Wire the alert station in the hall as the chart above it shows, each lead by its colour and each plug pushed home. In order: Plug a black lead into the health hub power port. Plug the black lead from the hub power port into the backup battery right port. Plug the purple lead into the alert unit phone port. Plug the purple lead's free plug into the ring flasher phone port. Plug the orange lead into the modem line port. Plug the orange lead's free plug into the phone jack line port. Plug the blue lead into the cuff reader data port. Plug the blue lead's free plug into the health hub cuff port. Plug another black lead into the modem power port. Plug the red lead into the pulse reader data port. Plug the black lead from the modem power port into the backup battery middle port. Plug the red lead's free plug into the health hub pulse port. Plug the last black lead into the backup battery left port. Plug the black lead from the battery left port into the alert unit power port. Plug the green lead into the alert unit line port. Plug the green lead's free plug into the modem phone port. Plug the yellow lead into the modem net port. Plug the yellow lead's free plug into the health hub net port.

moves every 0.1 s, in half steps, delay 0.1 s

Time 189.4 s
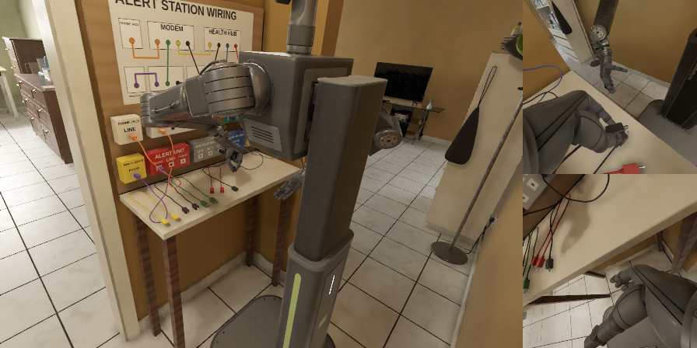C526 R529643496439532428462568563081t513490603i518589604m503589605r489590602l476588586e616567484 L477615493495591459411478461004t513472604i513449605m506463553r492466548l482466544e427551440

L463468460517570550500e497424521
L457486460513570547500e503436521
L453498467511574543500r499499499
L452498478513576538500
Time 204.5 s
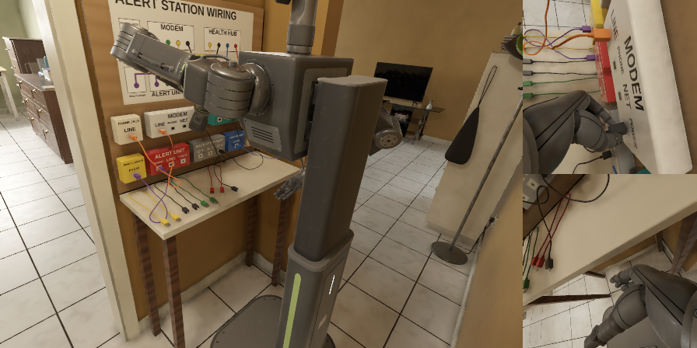C526 R529643496439533428462568563081t513490603i518589604m503589605r489590602l476588586e616567484 L437583519492543590539418542005t512474605i513449606m505463563r491466555l482467550e419511434

L501500502t502481492i504521491r500500497l501500498
L498500501t502481493m500500497l501500498
Li496521490r500500498
Lt504482493i501521491m500500497r500500498l500500498
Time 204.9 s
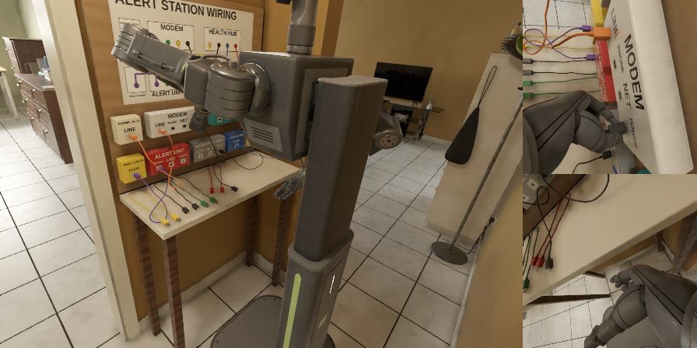C526 R529643496439533428462568563081t513490603i518589604m503590605r489590602l476588586e616567484 L437583519492543590539418542004t512473604i515450606m505463559r491466553l483467548e419511434

Lt505481493i502520492r500500498l500500498
hold
Li499521490m500500498r500499498l500499498
hold
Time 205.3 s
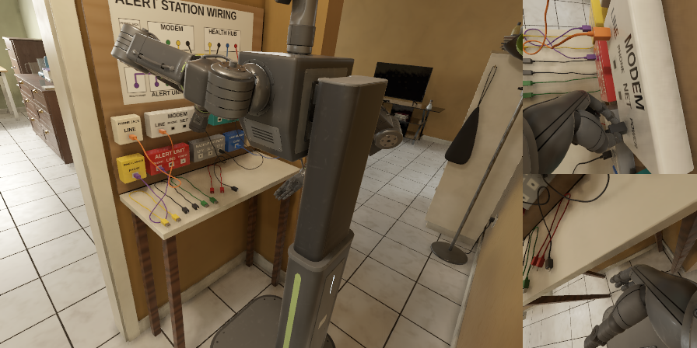C526 R529643496439533428462568563081t513490603i518589604m503589605r489590602l476588586e616567484 L437583519492543590539418542003t513472604i520450606m505463557r491466550l482467545e419511434

Lt505481493m500500498r500499498
L499498503499498498500t506479492m500500498r500499498l500499499
L497496504496496495500
L496494506492492493500e503506505
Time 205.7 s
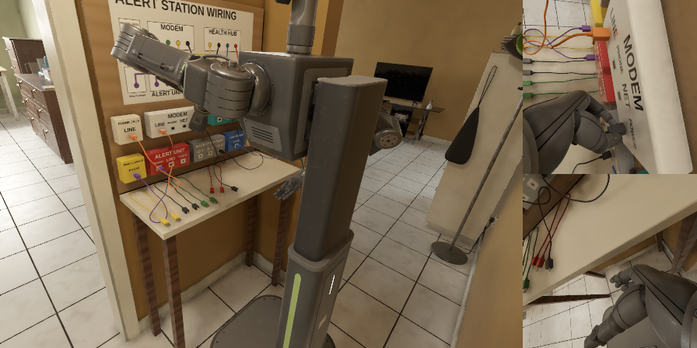C526 R529643496439533428462568563081t513490603i518589604m503589605r489590602l476588586e616567484 L437583519492543590539418543004t511473604i515451606m505463554r492465548l482466544e419511434

L495494509492492493500t508479492m500499499r500499499l500499499
L493496510494492492500e500514504
L492496511495494494500e499512503
L492498511496496495500
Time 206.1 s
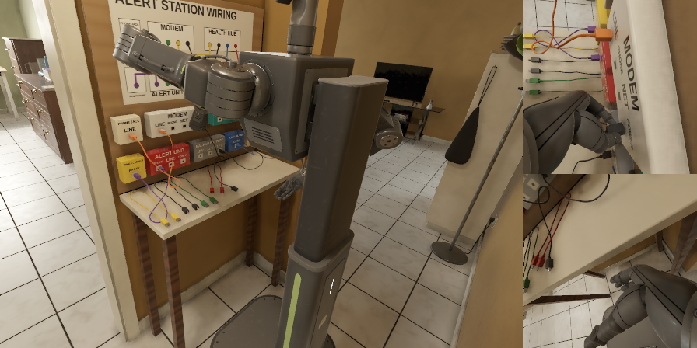C526 R529643496439533428462568563081t513490603i518589604m503589605r489590602l476588586e616567484 L437582520490548587533419548003t511472604i514449606m505462553r492464547l481465543e419512435

hold
hold
hold
L501500502t509482493i503522491
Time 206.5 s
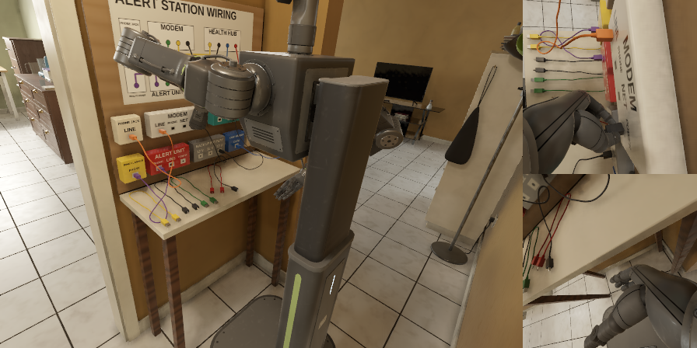C526 R529643496439533428462568563081t513490603i518589604m503589605r489590602l476588586e616567484 L436582520490550586530419550003t511471604i514449606m505462553r492464547l481465542e419513435

L508500494t509484494i502520492
L516500486t509485495i503519493
L520498482t507485495i503518494
L523498478t504485495i502517494
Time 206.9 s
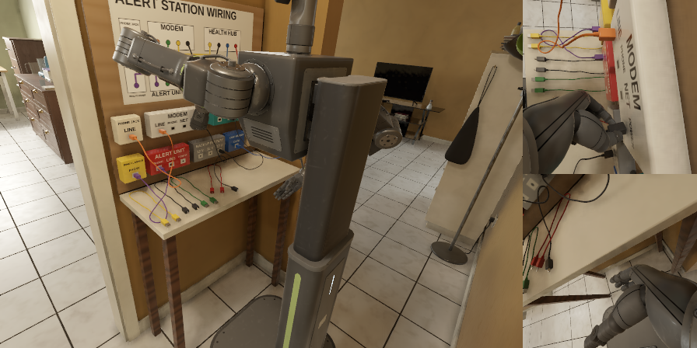C526 R528643497439532428462568563081t513490603i518589604m503589605r489590602l476588586e616567484 L438583520489549586530419550004t516472604i515449606m505462553r492464547l481465542e419513435

L522496476t501485495
L520496477t497486495i502515494
L516498482t496487495
L509500487t495491497i502511496
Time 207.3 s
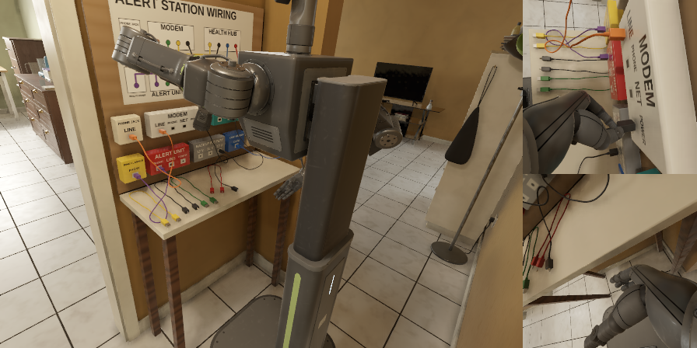C526 R529643496439533428462568563081t513490603i518589604m503589605r489590602l476588586e616567483 L441582517489549586530419550000t518467603i514456604m505462553r492464547l481465542e419512435

Lt496498500i501504499m500500501r500500501l501500501
L505498491t497499500m500500502r500500502l501501502
Lt498496499i501505498r500501502
Lt498494498i501507497
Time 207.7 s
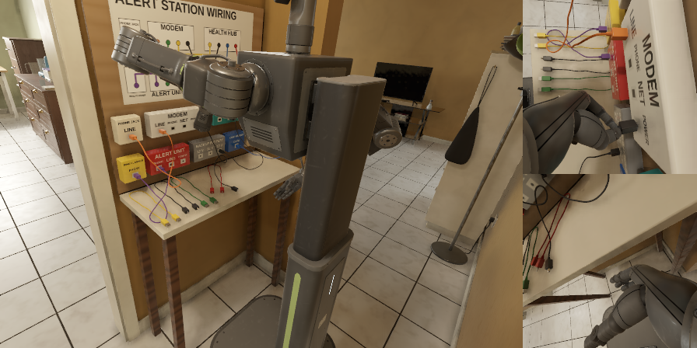C526 R529643496439533428462568563081t513490603i518589604m503589605r489590602l476588586e616567483 L441582516489549586530419550000t515467603i515457604m505462554r492464548l482465544e419512434

Lt498493498i501508497
Lt498492497i501509496r500499499
Lt499491496i502511495m500500499l500500499
Lt499490496i502512495
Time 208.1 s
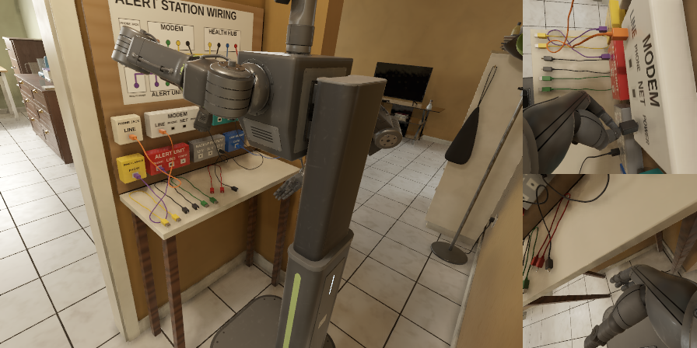C526 R529643496439533428462568563081t513490603i518589604m503589605r489590602l476588586e616567483 L442582516489549586530419550000t515467603i514457604m505462554r492464549l482466544e419512434

Lr500500499l500499499
Lm500500499
hold
hold
